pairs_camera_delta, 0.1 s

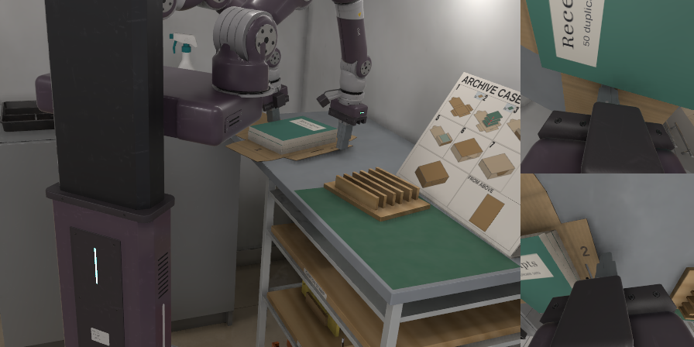R 225 -81 1608, -9 90 43, 62 39 -68, 0. L 43 -142 1780, 11 86 49, -77 39 -51, 0. Base. Camera 552, 5 -92 -38

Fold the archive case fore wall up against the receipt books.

R: position x=-2 y=+15 z=+8 rotation rx=+0.3 ry=-0.3 rz=-0.1 grip=+1 | L: position x=-1 y=+7 z=+4 rotation rx=+0.0 ry=-0.1 rz=+0.1 grip=+1 | base forward=+0 left=+0 turn_left=+0.0
